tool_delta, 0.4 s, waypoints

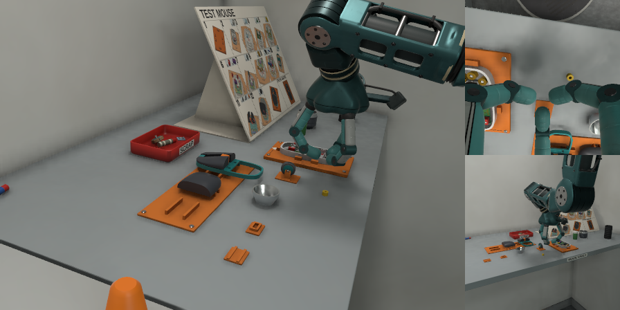R 183 262 653, -1 100 0, -70 0 -71, 18, tips 0 -17 136, 15 9 136, -15 9 137. Base. Camera 307, 3 38 93, 100 -8 0

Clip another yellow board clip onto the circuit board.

R525530516500500503499t500500500i500500500m500500500
